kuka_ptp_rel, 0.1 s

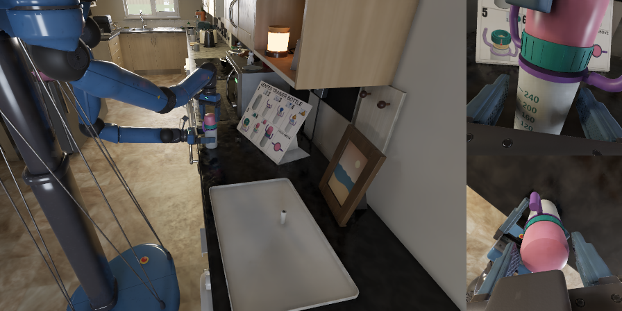R joints -43 50 52 0 -102 0, 533 209 160, 0 0 -100, 68 -73 0, 71. L joints 6 -16 92 120 -16 58, 535 208 62, 99 -14 -10, -14 -99 0, 88. Torso joints 806. Base. Camera 231 -937 682, 29 80 -53, 94 -34 1

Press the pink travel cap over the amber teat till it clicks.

R: PTP_REL {A1 -0.03, A2 0.15, A3 1.55, A4 -0.02, A5 -1.67, A6 0.02}
L: PTP_REL {A1 0.44, A2 -1.33, A3 1.25, A4 -0.53, A5 -0.43, A6 0.44}
